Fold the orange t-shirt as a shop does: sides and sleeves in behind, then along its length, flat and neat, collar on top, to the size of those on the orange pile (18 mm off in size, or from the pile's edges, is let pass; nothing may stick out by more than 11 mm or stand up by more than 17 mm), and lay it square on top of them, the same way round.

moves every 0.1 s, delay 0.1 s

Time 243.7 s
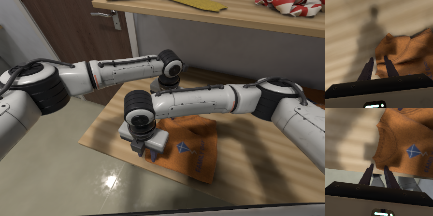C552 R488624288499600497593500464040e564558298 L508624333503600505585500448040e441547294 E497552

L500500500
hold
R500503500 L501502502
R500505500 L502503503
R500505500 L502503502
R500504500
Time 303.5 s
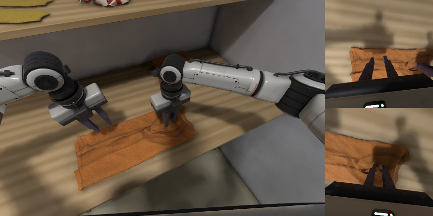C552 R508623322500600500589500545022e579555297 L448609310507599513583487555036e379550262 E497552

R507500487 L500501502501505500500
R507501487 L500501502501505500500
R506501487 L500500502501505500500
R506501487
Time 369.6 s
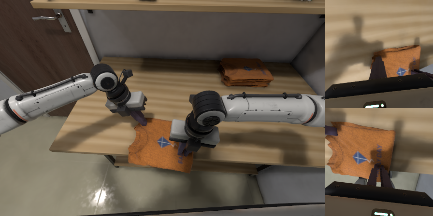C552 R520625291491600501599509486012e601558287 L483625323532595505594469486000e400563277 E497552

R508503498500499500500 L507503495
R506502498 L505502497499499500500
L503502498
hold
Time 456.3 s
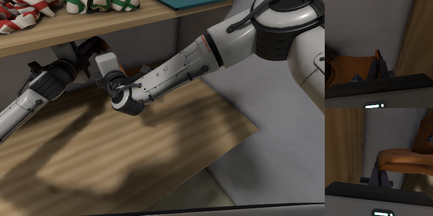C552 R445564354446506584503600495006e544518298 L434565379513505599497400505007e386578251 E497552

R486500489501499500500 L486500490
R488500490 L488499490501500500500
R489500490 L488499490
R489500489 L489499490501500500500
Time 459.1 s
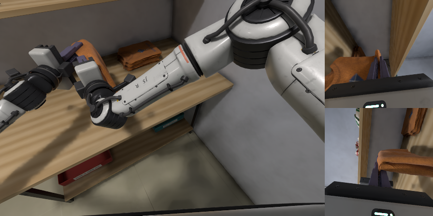C552 R436564346445504584502600497006e535520298 L425565372513503599497400504007e379574243 E497552

L500501501 B474500500
B484500500
hold
hold
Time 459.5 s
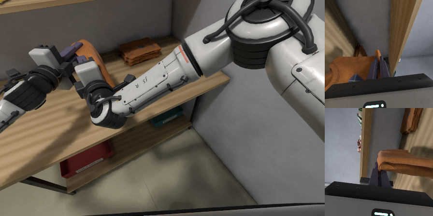C552 R436563346445504584502600497006e535520296 L425565372513503599497400504007e379574241 E497552

hold
hold
hold
hold
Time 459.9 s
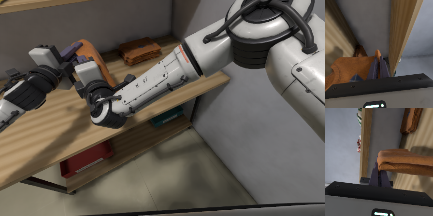C552 R436564346445504584502600496006e535520296 L425565372513504599497400504007e379574241 E497552

hold
hold
hold
hold
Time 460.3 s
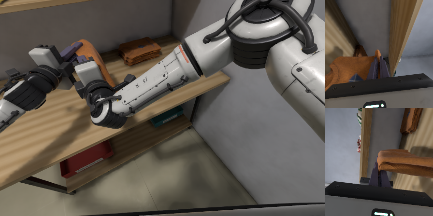C552 R436564346445504584502600496006e535520296 L425565372513504599497400504007e379574241 E497552

hold
hold
hold
hold
hold
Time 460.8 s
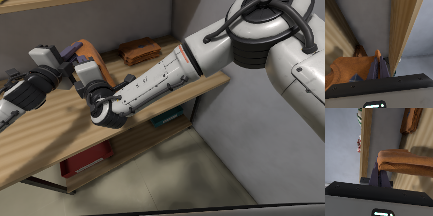C552 R436564346445504584502600496006e535520296 L425565372513504599497400504007e379574240 E497552

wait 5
R507498503498500503500 L507499503499500503500
R514497506496501506500 L514498506497500506500
R517497508495501507500 L517497507496500508500
R517497508496500507500 L517498507495500508500
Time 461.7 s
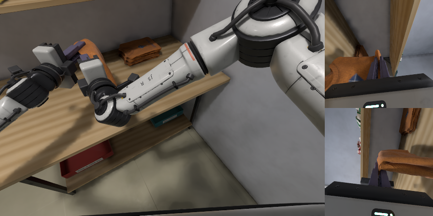C552 R439563347446504584497600493006e539520297 L428564373512506599502400506007e379573244 E497552

R516496508496500508500 L516498508495500508500
R517497508495500508500 L517498508495501508500
R517497507495500508500 L517498508495501508500
R517497508495501508500 L517498507495500508500
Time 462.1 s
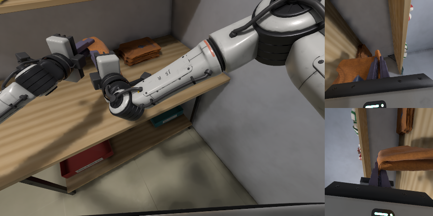C552 R446562351445504584486598486006e547521299 L435564376512515598515402513007e381569253 E497552

R517498508495501508500 L517499507495500508500
R517499508495500508500 L517500508495500508500
R517499508495500508500 L516500508495501508500
R517498508495501508500 L517500507495501507500
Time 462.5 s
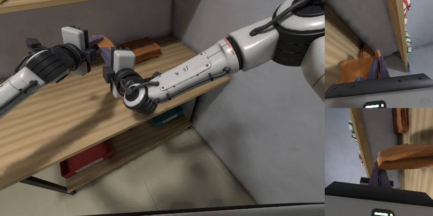C552 R453561354446504584474594479006e556522301 L443563380509524597526406521007e386566262 E497552

R517499508495500508500 L516501507494500508500
R517500508495500508500 L517501508494500508500
R519501509495501509500 L518502509495500508500
R519501509495500509500 L519503508495501509500
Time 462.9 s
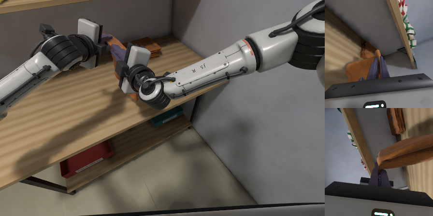C552 R461560358446504584463588472006e565524301 L450564383506533594537412528007e392563271 E497552

R520502510495500509500 L519503508494501509500
R519502509494501509500 L518503508494500508500
R518503508494501508500 L517504508495500508500
R516503508495500507500 L514504507495500508500
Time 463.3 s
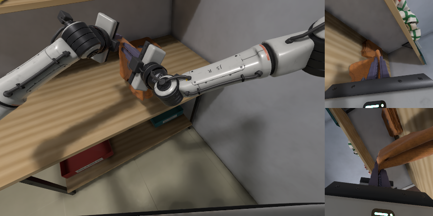C552 R469561362446503584451580465006e575528300 L458565387502541591549420535007e401559279 E497552

R512504506496500507500 L511504505496500507500
R508504504497500506500 L508504503496501505500
R504506502497500504500 L504507501497501504500
R501508500498500503500 L500509500498500504500
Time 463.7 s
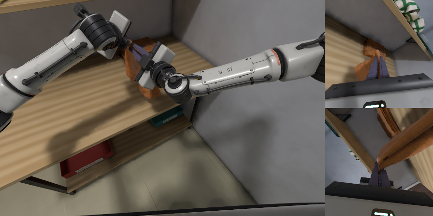C552 R475563365445503584443572460006e581532299 L463567389498547588557428540007e408556284 E497552

R497512498498501503500 L497514498498500503500
R495516497498501503500 L494516497498500503500
R493517496499500502500 L493518496
R493518495 L493517495499500501500
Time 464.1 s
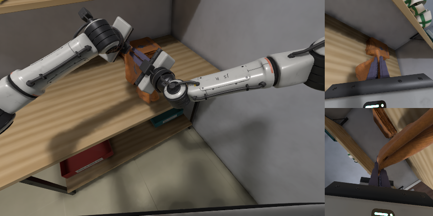C552 R474568364446504584440568458006e580536299 L462573389496550587560432542007e408557284 E497552

R492517494 L492517494
R491515494 L491515494
R489514493499500500500e486506502 L489514493
R489513493e487507501 L488514492
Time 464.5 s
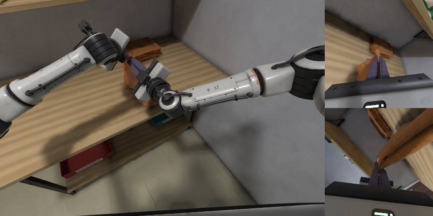C552 R471575362446504584439567458006e576542300 L459580386496551586561433542007e405560281 E497552

R487513491e486509501 L487514492
R487514491e486512500 L487514492499500500500
R486515491e485510500 L486515491
R486514491499500500500e486511499 L487514491
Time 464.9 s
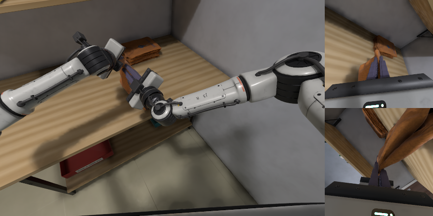C552 R465581358446504584439567457006e570546300 L453586383496551586561433543007e400563277 E497552

R486515491e487513498 L486515491
R486515491e485512498 L486515491
R485515490 L485515490
R485514490 L485515490
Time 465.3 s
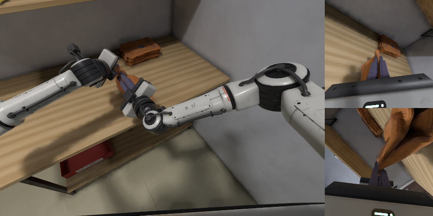C552 R459588354446505584439567457006e563551300 L447593379496551586561433543007e394565271 E497552

R486514490 L485515490499500500500
R486514490 L486514491
R486514491499500499500 L486514491
R486514491 L486515491
